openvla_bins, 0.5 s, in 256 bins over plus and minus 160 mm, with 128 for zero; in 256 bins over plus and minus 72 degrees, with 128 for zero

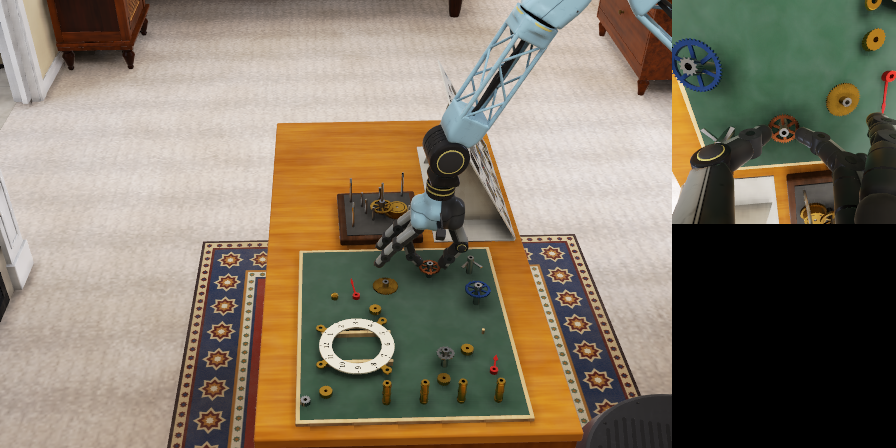R 207 75 1779, -4 79 61, -100 -8 5, 31, tips 0 -29 176, 30 111 168, 0 25 178, -30 111 168. Camera 1205, -1 -79 -61

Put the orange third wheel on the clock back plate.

128 128 128 128 128 128 100 128 123 128 128 130 127 128 129 128 128 133 123
